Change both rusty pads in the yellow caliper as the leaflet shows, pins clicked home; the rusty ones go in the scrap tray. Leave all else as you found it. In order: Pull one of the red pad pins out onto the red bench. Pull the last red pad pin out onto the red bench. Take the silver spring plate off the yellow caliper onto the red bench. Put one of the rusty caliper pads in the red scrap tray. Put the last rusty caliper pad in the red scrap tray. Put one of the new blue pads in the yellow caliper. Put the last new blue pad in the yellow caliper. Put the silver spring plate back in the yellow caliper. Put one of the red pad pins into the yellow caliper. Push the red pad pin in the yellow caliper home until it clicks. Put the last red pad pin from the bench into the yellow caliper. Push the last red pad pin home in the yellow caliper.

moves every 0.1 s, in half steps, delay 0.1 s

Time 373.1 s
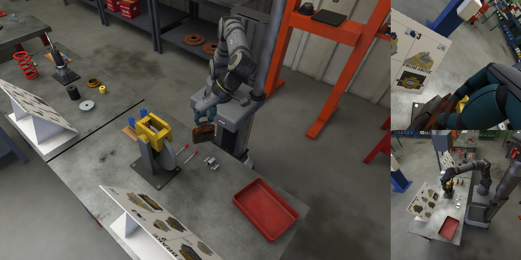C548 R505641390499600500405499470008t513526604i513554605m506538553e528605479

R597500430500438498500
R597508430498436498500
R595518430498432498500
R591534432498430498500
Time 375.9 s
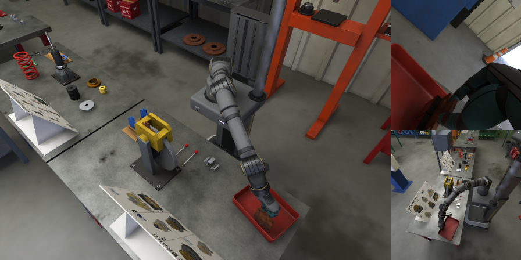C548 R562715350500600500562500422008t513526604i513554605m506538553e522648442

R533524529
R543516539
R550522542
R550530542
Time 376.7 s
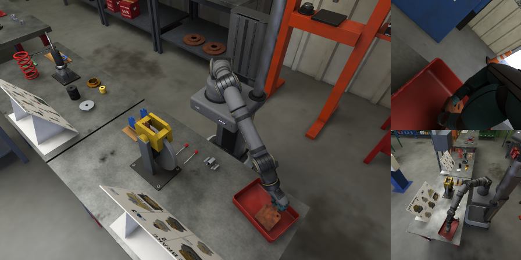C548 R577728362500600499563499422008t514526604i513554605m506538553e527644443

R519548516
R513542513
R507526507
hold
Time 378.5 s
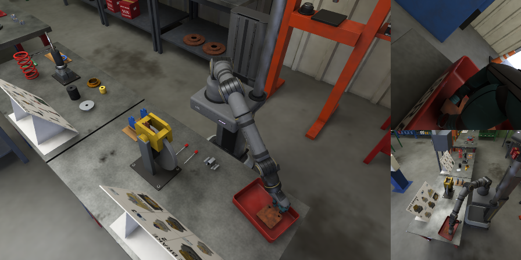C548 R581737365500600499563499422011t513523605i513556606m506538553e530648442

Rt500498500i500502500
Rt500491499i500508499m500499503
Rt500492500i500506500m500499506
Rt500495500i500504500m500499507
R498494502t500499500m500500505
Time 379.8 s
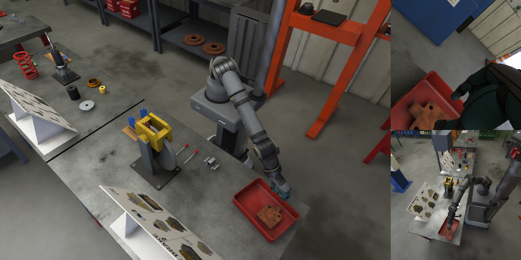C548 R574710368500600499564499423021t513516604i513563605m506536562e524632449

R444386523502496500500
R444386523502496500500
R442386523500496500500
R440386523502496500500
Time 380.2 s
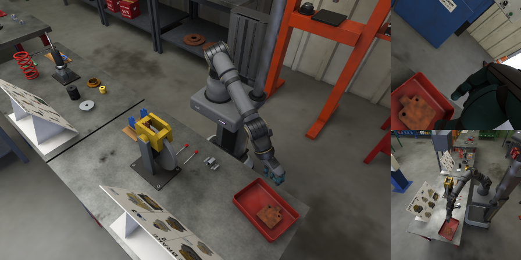C548 R565692371500600499565499424021t513516604i513563605m506536562e516620458

R436392525502496500500
R428398528502496500500
R416408533500496500500
R405420536502494500500
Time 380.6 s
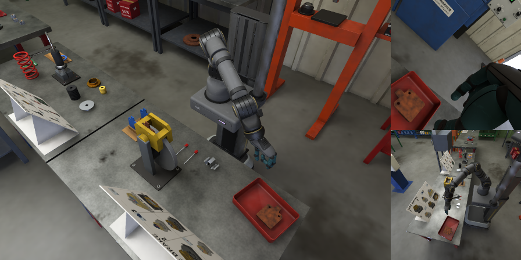C548 R552670377500600499567500426021t513516604i513563605m506536562e511613468

R395436541
R389452543502496498500
R383468546500496498500
R381482546502496500500
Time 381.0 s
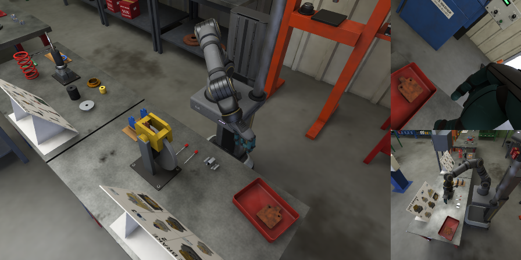C548 R533659384500600499569500428021t513516604i513563605m506536562e507608478

R379494546502496500500
R377500546502496500500
R378502548500496500500
R380502548500496500500
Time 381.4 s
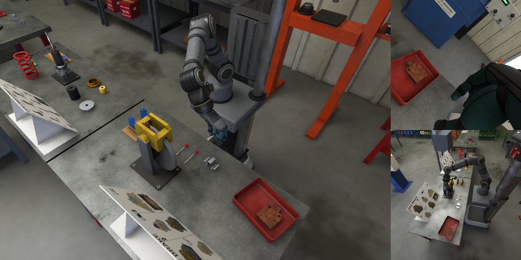C548 R512658392500600500571500429021t513516604i513563605m506536562e502607485

R380504548502496500500
R380504548502496500500
R380504548502496500500
R382504548
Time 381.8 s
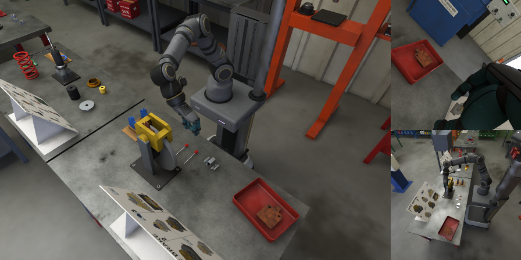C548 R490659401500600500573500431021t513516604i513563605m506536562e497608490

R382504548500496500500
R383502546500496500500
R381504546
R387504543502496502500
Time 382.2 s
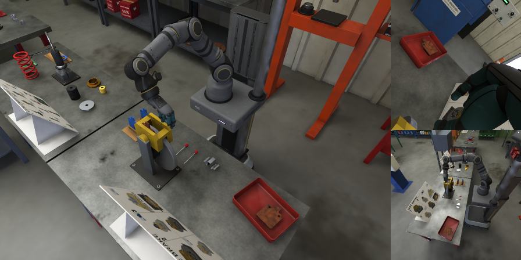C548 R470659409501600499574499433021t513516604i513563605m506536562e489612491

R405504538
R428502530
R459502517
R483500507500500500500
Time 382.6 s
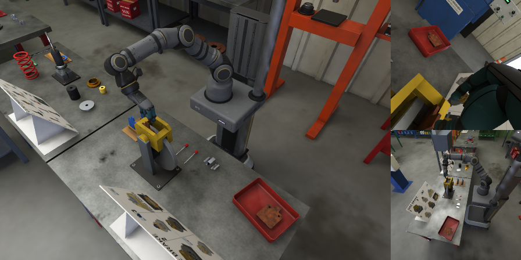C548 R451660416500600500575500434021t513516604i513563605m506536562e481619490

hold
hold
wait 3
R500500498
hold
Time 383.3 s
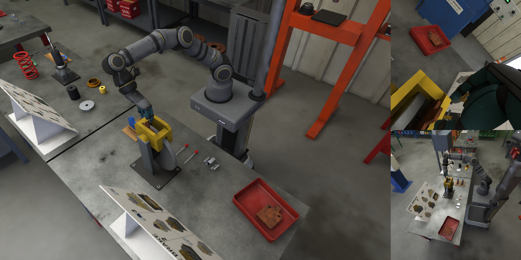C548 R450660417500600500575500434021t513516604i513563605m506536562e480620489

hold
hold
R498520500
R498538500500498500500
R498548500
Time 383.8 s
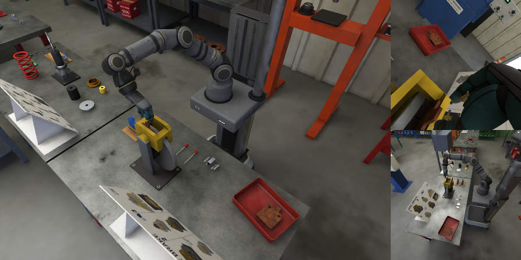C548 R450661416500600500575500434021t513516604i513563605m506536562e480620489

R500542500
R500528500
hold
hold
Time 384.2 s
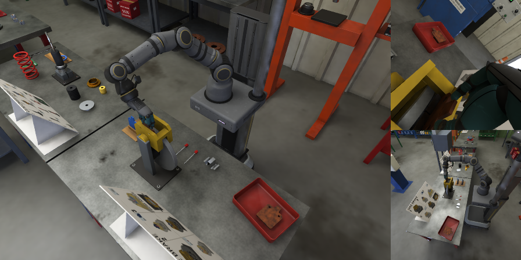C548 R450669416500600500576500435021t513516604i513563605m506536562e479621490

hold
Rt499503500i500497500
Rt499505500i500495500
Rt500505500i500495500
Rt500504500i500494500
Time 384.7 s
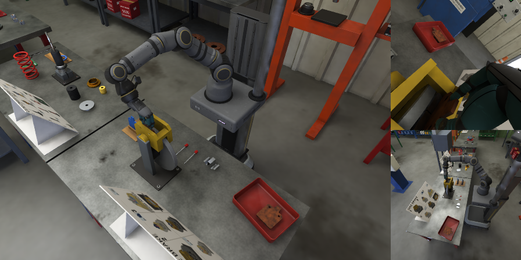C548 R450669416500600500576500435016t512520604i513559605m506536562e479621490

Rt500504500i500494500
Rt500504500i500494500
Rt500504500i500499500
Rt500506498i501492497
Rt502518494i504480492m500500498
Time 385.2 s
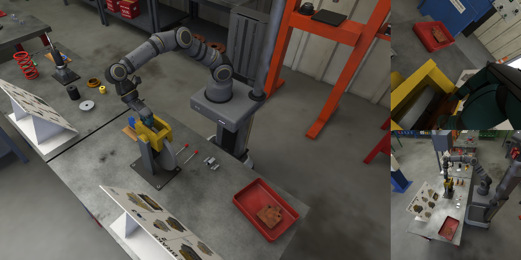C548 R450669416500600500576500435010t513523605i512556606m506536562e479621490

Rt503528487i506469485m500500497
Rt504531486i506469484
Rm500500497
hold
Rm500500497
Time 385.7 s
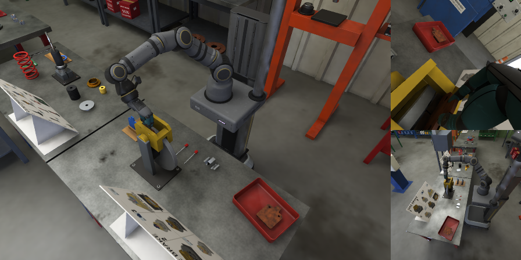C548 R450669416500600500576500435008t513525604i513553605m506536559e479621490

hold
hold
R500474500m500500498
R500446500
R500418500
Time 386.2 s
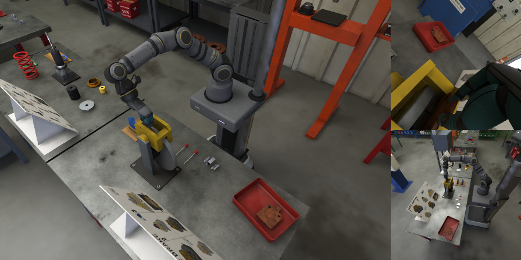C548 R450668416500600500576500435008t513525604i513553605m506537556e479621490

R500408500m500501498
R502404500
R512408495
R539424481
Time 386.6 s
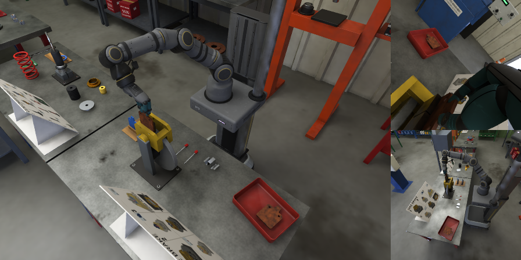C548 R450650416500600500576500435008t513525604i513553605m506537553e480621487

R571446464500502500500
R596470452500504500500
R610486447500504500500
R614494444500504500500
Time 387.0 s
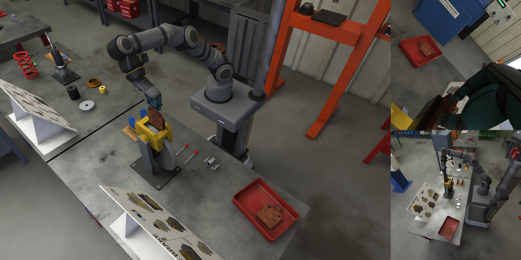C548 R463641409500600500575500434008t513525604i513553605m506538553e485618484

R614496442500504500500
R614496442498504500500
R614496444498504498500
R614496444498506498500
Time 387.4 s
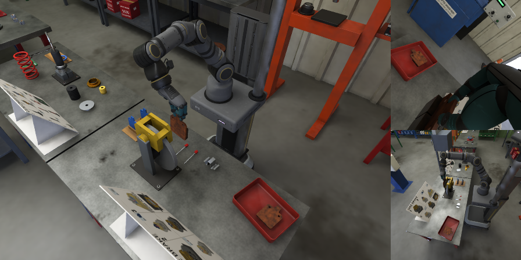C548 R485641399499600500573501432008t513525604i513553605m506538553e493612484

R612498445
R612502443500504500500
R612508443500504500500
R610522445498506500500
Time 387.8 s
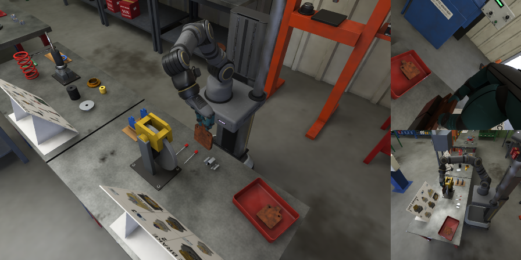C548 R506642388500600501571501430008t513525604i513553605m506538553e500610480

R604538447498506500500
R594558452498506500500
R585574457498506500500
R573590464
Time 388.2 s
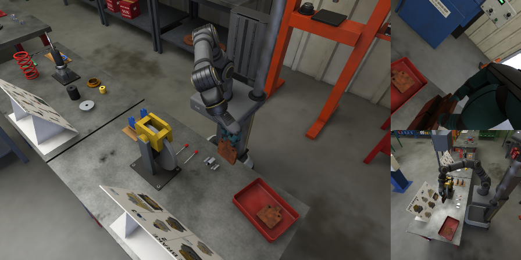C548 R523648379500600501569501428008t513525604i513553605m506538553e505611474

R562600469498504500500e502520470
R550610474500504500500
R542614478500506498500
R539616481
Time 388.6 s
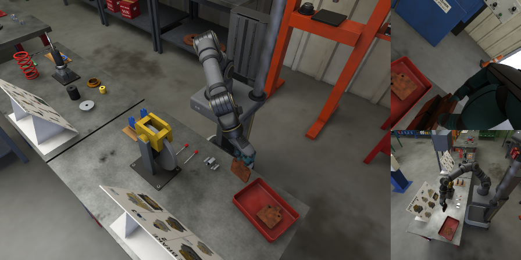C548 R537669372500600501567501425008t513525604i513553605m506538553e506615468

R537618481498504500500
R537616481498504500500
R537612481498506500500
R529594486
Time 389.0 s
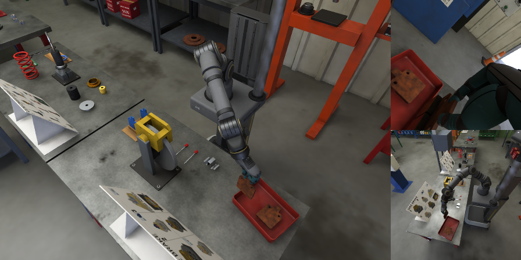C548 R545691368500600501564500423008t513525604i513553605m506538553e507621460

R521572490
R510540495
R504516498
hold
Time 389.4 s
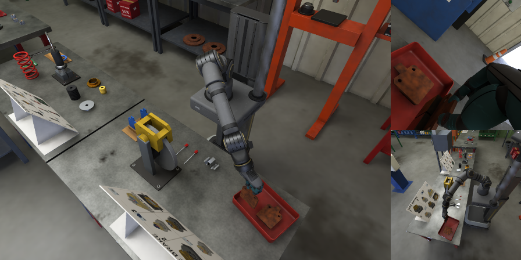C548 R549704366500600500563500423008t513525604i513553605m506538553e509627455

hold
hold
hold
hold
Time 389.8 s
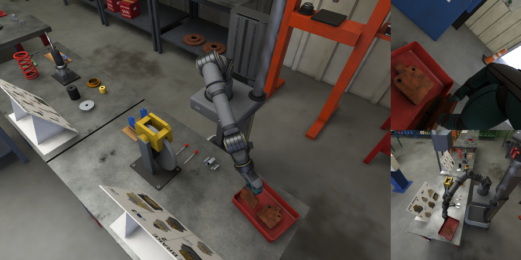C548 R549704366500600500563500423008t513525604i513553605m506538553e509627454

R496496502
hold
hold
R498496502
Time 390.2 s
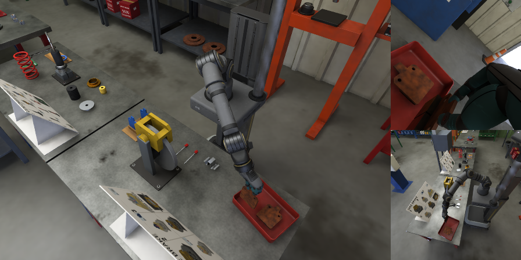C548 R548704366500600500563500423008t513525604i513553605m506538553e509627454

hold
hold
R500520502500504500500
R502544504
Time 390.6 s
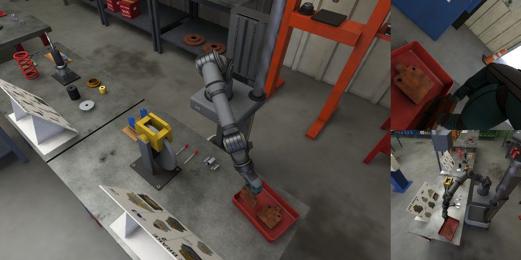C548 R548704366500600500563500422008t513525604i513553605m506538553e508627455

R504564504500506500500
R506566505
R513554511500504500500
R522538518t504531485i506471485
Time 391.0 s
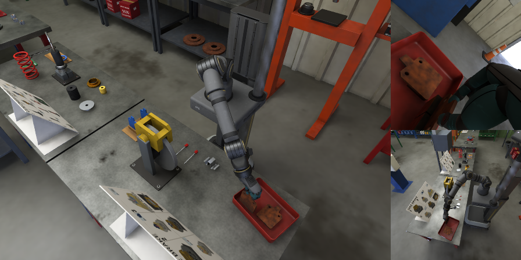C548 R550716367500600500561500421008t513525604i513553605m506538553e509631452

R535522529
R545516536
R549522540
R549530540
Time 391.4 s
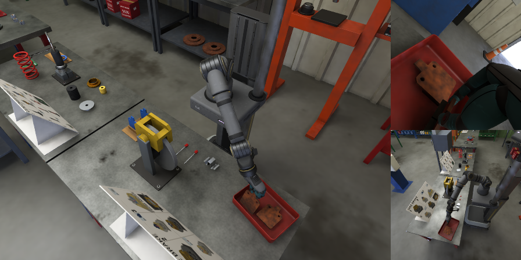C548 R556720372500600500560500420008t513525604i513553605m506538553e512630451

R545538536
R539544533
R532550527
R528552524
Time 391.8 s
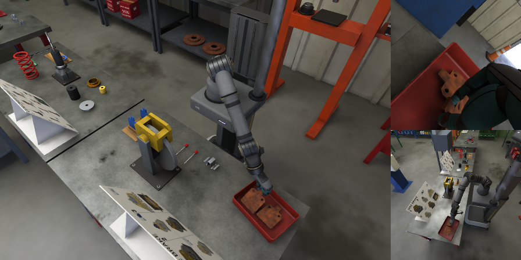C548 R565728379500600500560500420008t513525604i513553605m506538553e518629451

R520550518
R513542513
R507524507
hold
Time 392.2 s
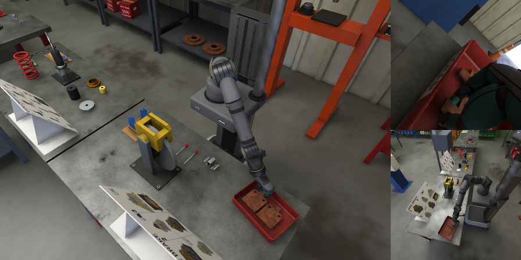C548 R569737382500600500560500420008t513525604i513553605m506538553e522633448

R500500502
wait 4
Rt501516494i503484494
R498500500t500499500i500499500
Ri500501500
Rt500499500i500502500
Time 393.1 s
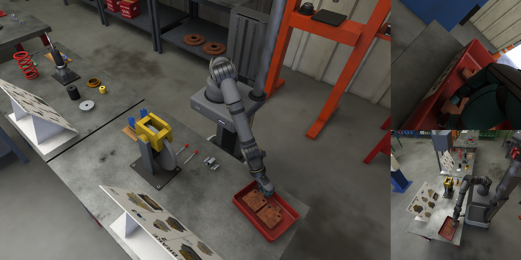C548 R569737382500600500560500420009t513524604i513554605m506538553e523634448

Rt500499500i500502500
Rt500498500i500502500
Rt500492500i500507500m500499503
Rt500493500i500506500m500499506
Rt500496500m500499506
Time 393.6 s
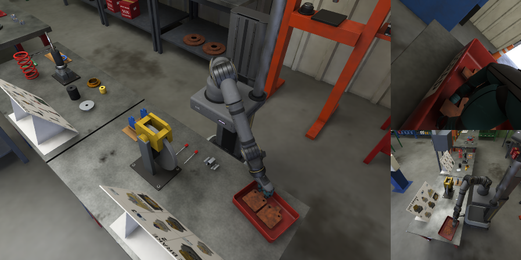C548 R569737382500600500560500420015t513520604i513558605m506537554e522634448

R498492502i500501500m499500505
R498470502m499500504
R494444504t500501500
R473426516
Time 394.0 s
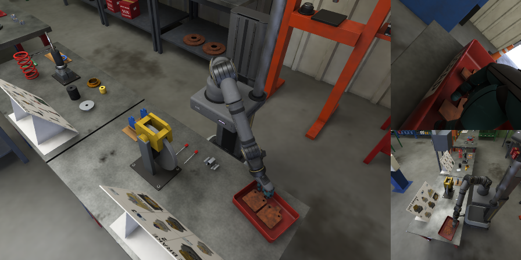C548 R569736382500600500560500420021t513516604i513562605m505536561e522633448

R449424534500498500500
R424438550
R409454562500496500500
R401466566
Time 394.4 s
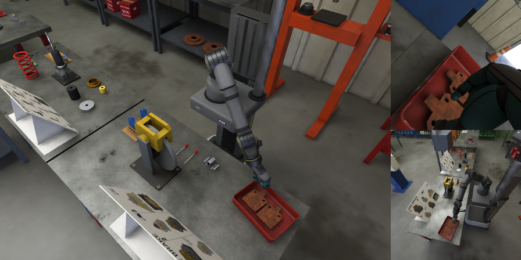C548 R561723387500600500561500420020t513517604i513562605m505536562e515623456

R399468569502496500500
R399470569
R397468569502496500500
R397468569
